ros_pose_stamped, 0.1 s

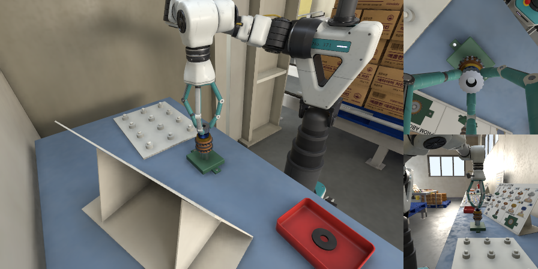R 507 -171 137, 0 0 -100, -12 99 0, 33, tips 0 -22 199, 21 11 199, -19 12 199. Base. Camera 886 230 490, -56 -60 -57, -71 71 -6
pose: {position: {x: 0.5074, y: -0.1715, z: 0.1374}, orientation: {x: 0.061, y: -0.998, z: -0.001, w: 0.001}}
gripper: {position: 0.0328}
thumb: {thumb_x: 0.0000, thumb_y: -0.0223, thumb_z: 0.1985}
index: {index_x: 0.0211, index_y: 0.0108, index_z: 0.1985}
middle: {middle_x: -0.0189, middle_y: 0.0120, middle_z: 0.1986}
base: {forward: 0.0000, left: 0.0000, turn_left: 0.000}

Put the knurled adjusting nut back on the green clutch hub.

pose: {position: {x: 0.5073, y: -0.1724, z: 0.1363}, orientation: {x: -0.280, y: -0.960, z: 0.002, w: 0.002}}
gripper: {position: 0.0178}
thumb: {thumb_x: 0.0000, thumb_y: -0.0060, thumb_z: 0.1940}
index: {index_x: -0.0050, index_y: -0.0023, index_z: 0.1888}
middle: {middle_x: 0.0038, middle_y: -0.0046, middle_z: 0.1896}
base: {forward: 0.0001, left: 0.0001, turn_left: 0.000}
